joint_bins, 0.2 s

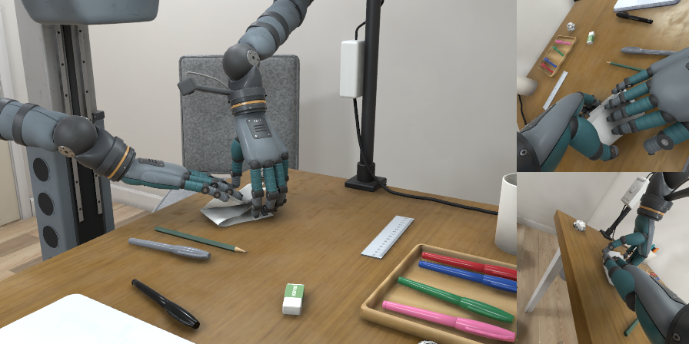R joints -27 23 -16 111 -130 35 131, 284 -73 731, 17 19 -97, 63 73 26, 27, tips 55 104 74, 27 143 97, 4 148 108, -18 145 97, -40 123 85. L joints 70 23 -113 101 41 -55 72, 359 10 767, -25 11 -96, -85 45 27, 73, tips 15 -3 124, 21 -91 126, 4 -91 125, -12 -91 121, -28 -91 109. Torso joints 756. Camera 869 -703 1085, -54 79 -30, 83 56 -2

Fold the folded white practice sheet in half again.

128 128 128 128 128 128 128 67 128 128 128 128 128 128 128 126 130 128 128 128 128 128 128 128 128 128 128 128 128 128 195 128 128 128 128 128 128 128 128 128 128 128 128 128 128 128 128
